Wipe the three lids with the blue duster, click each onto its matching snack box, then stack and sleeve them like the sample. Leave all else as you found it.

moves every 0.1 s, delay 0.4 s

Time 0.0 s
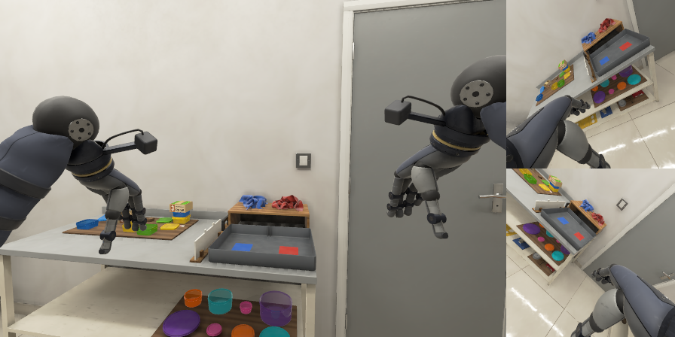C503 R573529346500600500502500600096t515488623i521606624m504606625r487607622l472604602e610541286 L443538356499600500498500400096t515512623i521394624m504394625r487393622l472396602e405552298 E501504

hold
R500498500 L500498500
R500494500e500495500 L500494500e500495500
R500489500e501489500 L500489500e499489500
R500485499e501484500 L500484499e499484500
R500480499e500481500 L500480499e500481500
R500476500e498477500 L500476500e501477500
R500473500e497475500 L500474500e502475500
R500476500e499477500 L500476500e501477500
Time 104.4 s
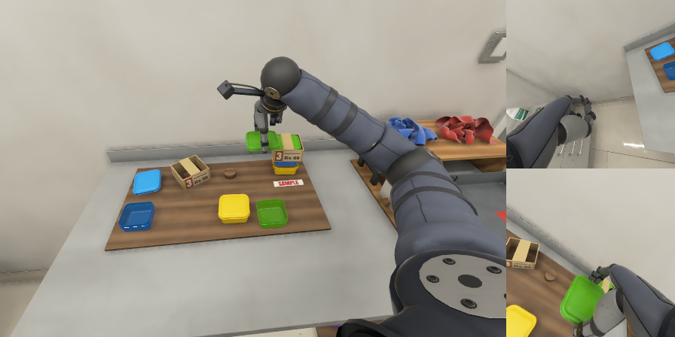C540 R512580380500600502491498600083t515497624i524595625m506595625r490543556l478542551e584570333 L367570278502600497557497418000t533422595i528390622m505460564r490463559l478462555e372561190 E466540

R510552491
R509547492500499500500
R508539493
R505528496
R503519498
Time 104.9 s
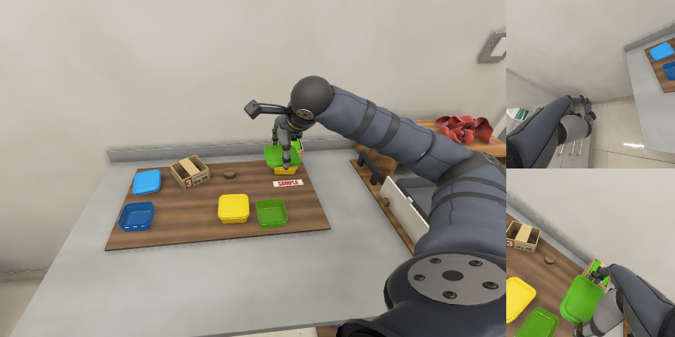C540 R525598370500600501490499599083t515497624i524595625m506595625r490543556l478542551e603567320 L367569278502600497557497418000t533422595i528390622m505460564r490463559l478462555e372561190 E466540

R501509499
R500503499
hold
hold
R496503495497500502500
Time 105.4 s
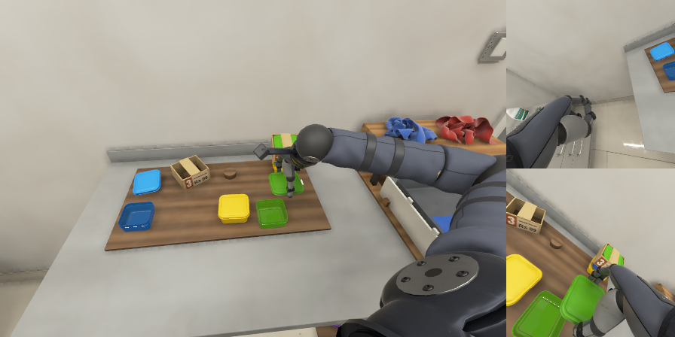C540 R527612368500600501489499599083t515497624i524595625m506595625r490543556l478542551e607565316 L367569278502600497557497418000t533422595i528390622m505460564r490463559l478462555e372561190 E466540

R490507489494500504500
R485510483491500507500
R483512480490500508500
R487514484492500507500
R493516491495500504500
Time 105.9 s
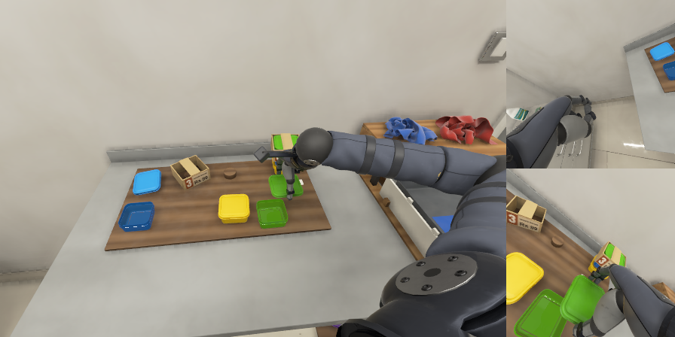C540 R526613366498600498489502599083t515497624i524595625m506595625r490543556l478542551e607566317 L367569278502600497557497418000t533422595i528390622m505460564r490463559l478462555e372561190 E466540

R497514496
R499511499
R500506501
R500502500
R498500498
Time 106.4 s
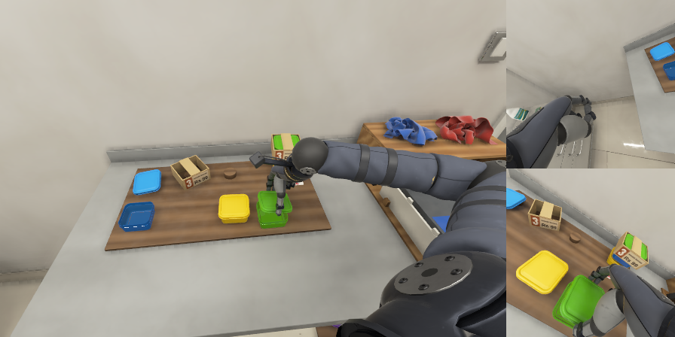C540 R519621358487598485488514598083t515497624i524595625m506595625r490543556l478542551e606569317 L367569278502600497557497418000t533422595i528390622m505460564r490463559l478462555e372561190 E466540

R496499496
R496499495
R496500494
R496501495503500498500
R497503497506500495500e495507504
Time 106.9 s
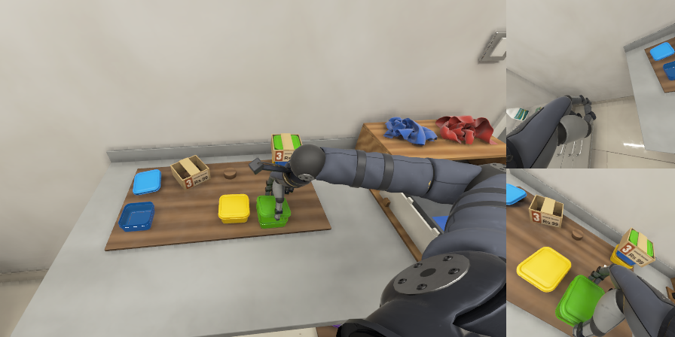C540 R518623357487598485488514598083t515497624i524595625m506595625r490543556l478542551e605570317 L367569278502600497557497418000t533422595i528390622m505460564r490463559l478462555e372561190 E466540

R498504498507500494500
R498503498507500495500
R499503498506500496500
R500503499505500496500
R500504499504500497500
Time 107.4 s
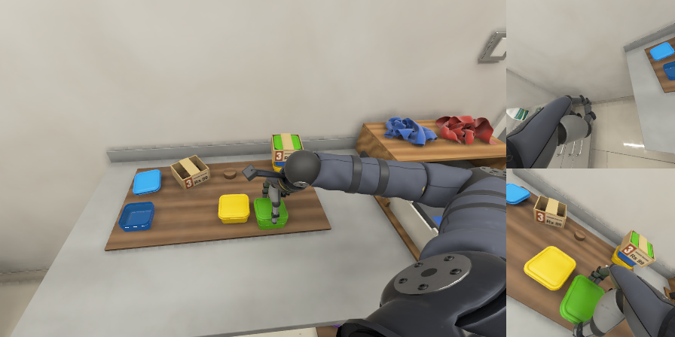C540 R516624355492599491489508599083t515497624i524595625m506595625r490543556l478542551e603574319 L367569278502600497557497418000t533422595i528390622m505460564r490463559l478462555e372561190 E466540

R500504499502500498500
R500503499501500498500
R500504500
R500504500
R500504499
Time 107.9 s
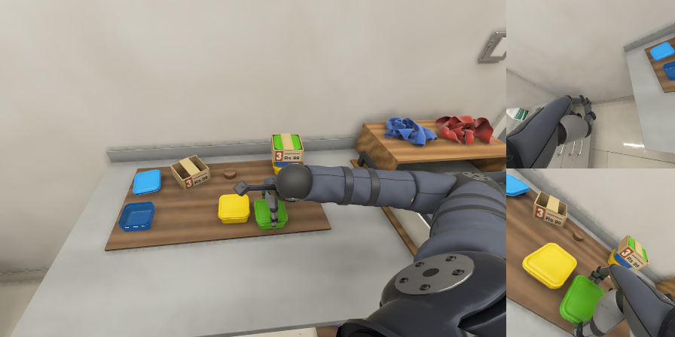C540 R516626355499600501489499599083t515497624i524595625m506596625r490543556l478542551e600578319 L367569278502600497557497418000t533422595i528390622m505460564r490463559l478462555e372561190 E466540

hold
hold
hold
hold
hold
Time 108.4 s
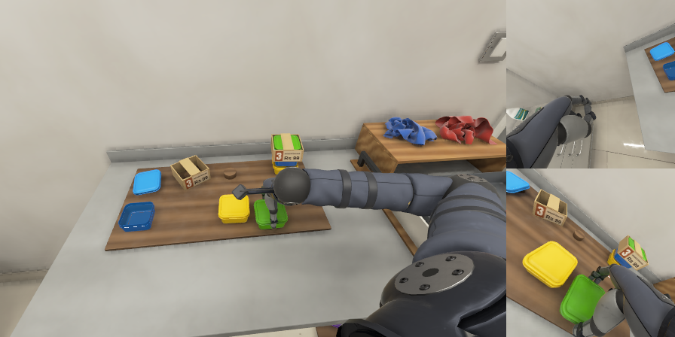C540 R516626355500600502489498599083t515497624i524595625m506596625r490543556l478542551e600578320 L367569278502600497557497418000t533422595i528390622m505460564r490463559l478462555e372561190 E466540

hold
hold
hold
R500500500500500500500
hold
hold
hold
R500500500
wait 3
Rt501511501i500494500m500495500
Rt500504500i500498500m500498500
Rt500499500i500501500m500501500
Rt500498500i500502500m500502500
Rt500497500i500503500m500503500
Rt500496500i500504500m500504500
Rt500493499i500505500m500509500r500499502l500500502
Ri499504500m500507500r500498506l501498505
Ri500504499r500498504l501497504
Rr500498506l501498505
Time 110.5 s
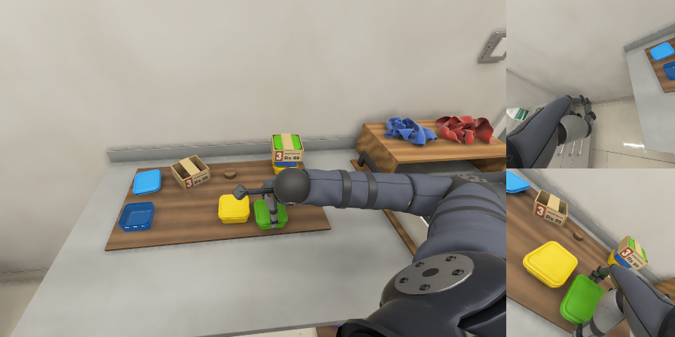C540 R516626355500600502489498599092t515493624i524600625m506599625r490543556l478542551e600578320 L367569278502600497557497418000t533422595i528390622m505460564r490463559l478462555e372561190 E466540

Rr500499505l500500503
Ri500501500l500500503
Rr500500502
Rr500500501
hold
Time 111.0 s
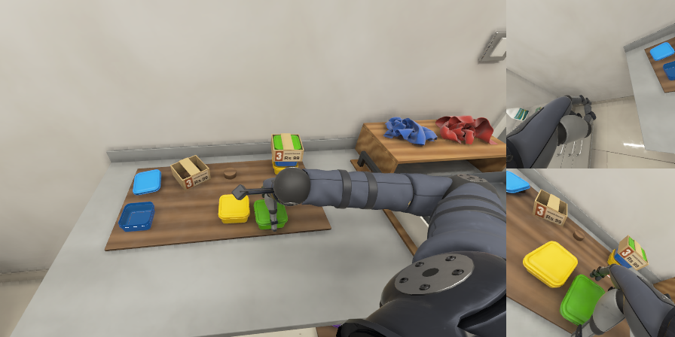C540 R516626355500600502489498599096t515487623i524605624m506606625r490540564l478539558e600578320 L367569278502600497557497418000t533422595i528390622m505460564r490463559l478462555e372561190 E466540

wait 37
R500499500
R500493500
R500486500
R498478501
R494472502
R479476506501499500500
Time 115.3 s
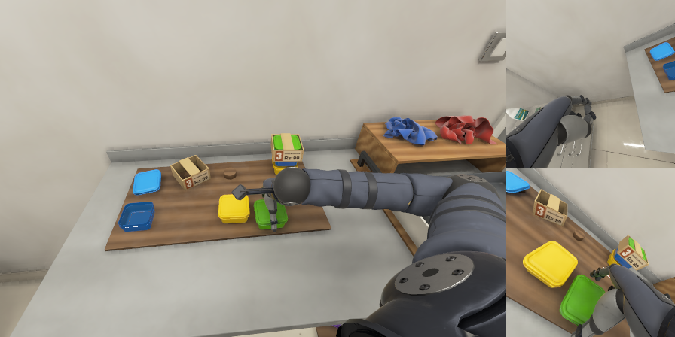C540 R516625355500600502489498599096t515487623i524606624m506606625r490540566l478539559e600578320 L367569278502600497557497418000t533422595i528390622m505460564r490463559l478462555e372561190 E466540

R463484510502499499500
R453490513502499498500
R450493514503499498500
R450494514504499499500
R451494515504499499500e448504514
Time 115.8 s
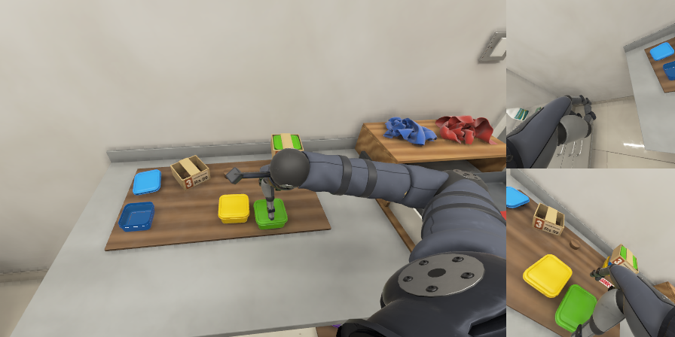C540 R509614357500600503489497599096t515487623i524606624m506606625r490540566l478539559e589583326 L367569278501600497557497418000t533422595i528390622m505460564r490463559l478462555e372561190 E466540

R450494515503499499500e448499512
R449494515503499499500e448497509
R449493515504499499500
R449493514504499499500
R450493514504499500500
